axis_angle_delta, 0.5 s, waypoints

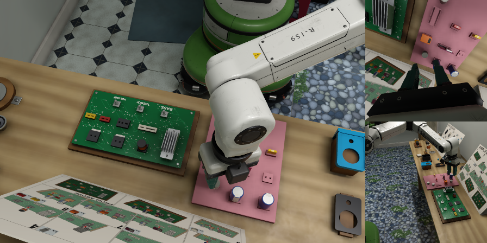R 894 -63 872, 8 -2 -100, -45 89 -5, 39. Camera 1109 -104 1499, -46 -8 -89, -15 99 -1

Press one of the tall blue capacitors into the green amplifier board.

position: 1.4 3.8 -1.6; rotation: 0.06 0.13 -0.99 32.1
